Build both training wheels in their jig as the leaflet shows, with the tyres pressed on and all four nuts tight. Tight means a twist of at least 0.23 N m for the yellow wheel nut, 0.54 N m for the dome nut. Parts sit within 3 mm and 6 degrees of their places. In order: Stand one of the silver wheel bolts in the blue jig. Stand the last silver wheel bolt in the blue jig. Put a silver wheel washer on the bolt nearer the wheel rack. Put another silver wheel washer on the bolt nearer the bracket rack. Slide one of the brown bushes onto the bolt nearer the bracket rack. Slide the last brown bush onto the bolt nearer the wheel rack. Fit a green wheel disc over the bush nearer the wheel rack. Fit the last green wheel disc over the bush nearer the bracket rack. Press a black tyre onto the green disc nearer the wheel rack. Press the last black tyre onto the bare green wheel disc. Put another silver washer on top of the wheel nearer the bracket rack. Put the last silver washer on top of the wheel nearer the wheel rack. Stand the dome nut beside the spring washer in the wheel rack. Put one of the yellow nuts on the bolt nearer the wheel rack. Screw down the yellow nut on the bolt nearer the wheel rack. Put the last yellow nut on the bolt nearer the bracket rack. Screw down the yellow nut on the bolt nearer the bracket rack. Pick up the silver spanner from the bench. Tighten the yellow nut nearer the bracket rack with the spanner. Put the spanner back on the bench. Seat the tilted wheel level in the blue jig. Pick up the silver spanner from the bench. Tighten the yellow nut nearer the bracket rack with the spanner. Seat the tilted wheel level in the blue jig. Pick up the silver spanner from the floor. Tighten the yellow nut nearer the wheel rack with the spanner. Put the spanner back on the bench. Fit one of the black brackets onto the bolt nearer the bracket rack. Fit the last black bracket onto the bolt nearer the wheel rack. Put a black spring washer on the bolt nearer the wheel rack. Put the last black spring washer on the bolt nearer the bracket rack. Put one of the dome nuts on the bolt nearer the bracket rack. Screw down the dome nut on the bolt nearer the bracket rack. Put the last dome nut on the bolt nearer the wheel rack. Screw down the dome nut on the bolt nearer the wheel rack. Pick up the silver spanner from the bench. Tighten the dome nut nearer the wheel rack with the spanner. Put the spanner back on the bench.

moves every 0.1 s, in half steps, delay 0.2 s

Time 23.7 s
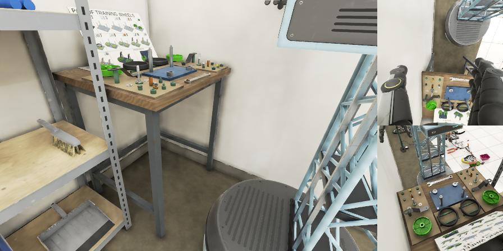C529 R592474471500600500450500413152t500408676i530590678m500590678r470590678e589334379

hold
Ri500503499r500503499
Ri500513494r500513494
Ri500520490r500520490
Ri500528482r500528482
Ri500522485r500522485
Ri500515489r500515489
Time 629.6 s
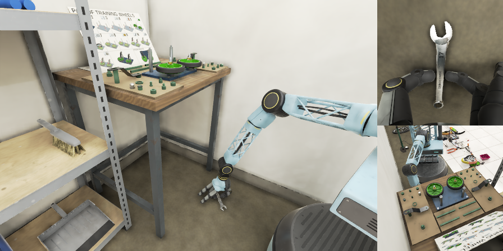C529 R560750458496600499402496483017t500478657i530624657m500519660r470625657e611576450

Rt500502501m500495500
Rt500503501m500501500
Rt500504500m500501500
Rt500500499i500499501m500497498r500498501
Rt500501498i500494505m500493497r500494505
Rt500500499i500493506r500493506
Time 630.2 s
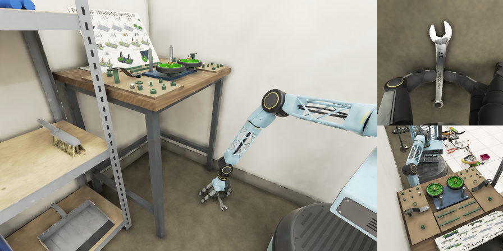C529 R560750458496600499402496483013t500481658i530624657m500517660r470624657e611576450

Rt500502499i500492506m500495498r500492506
Ri500492506r500492506
Ri500492506r500492506
Ri500492505r500492505
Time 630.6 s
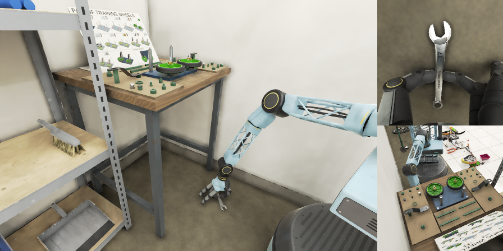C529 R560750458496600499402496483012t500480657i530615664m500515659r470615664e611576450

Ri500492505r500492505
Ri500492505m500496499r500492505
Ri500492505r500492505
hold
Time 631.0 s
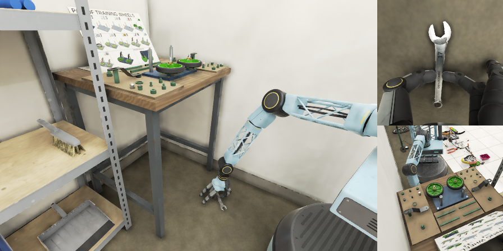C529 R560750458495600499402495483011t500480657i530610668m500514659r470610668e611576450

Rt500503499i500492504r500492505
hold
hold
R504496501i500493504m500496498r500493504
R504488499
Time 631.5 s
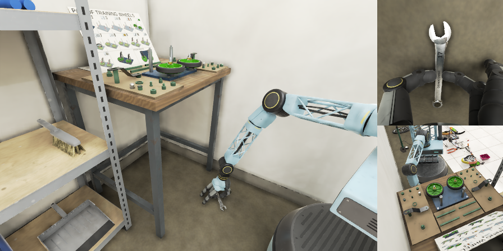C529 R559750458494600499402494483010t500480657i530606670m500514660r470607670e612576450

R504482501
R502482498
R500488500
R500494500500500498500
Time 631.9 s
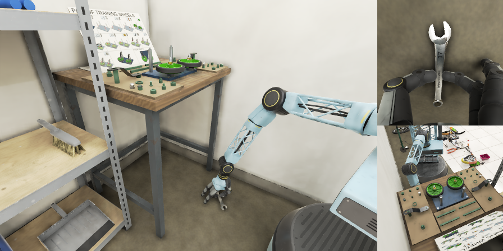C529 R560747458495600499402495483010t500480657i530600673m500514660r470601673e611573451

hold
hold
hold
R500490498e505494503
R501484496
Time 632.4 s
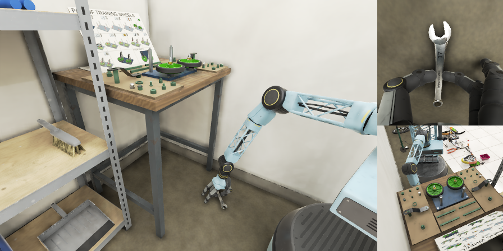C529 R560747458496600499402496483010t500480657i530600674m500514660r470601673e610572450

R503480496
R504480493
R508470481
R512458472
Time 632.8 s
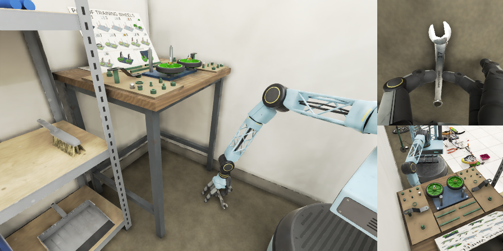C529 R561743457496600499402496483010t500480657i530600674m500514660r470601673e610568451

R513454464
R513452464
R512454462e466440485
R512454462
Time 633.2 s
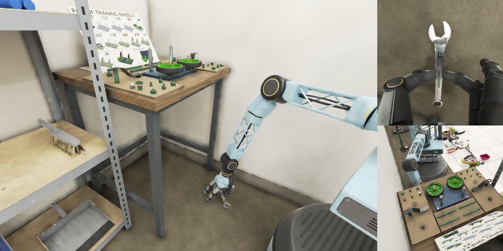C529 R563735451496600499402496483010t500480657i530600674m500514660r470601673e603556449

R514456462
R514456462e457444471
R514452462e480446480
R512454462e515456499
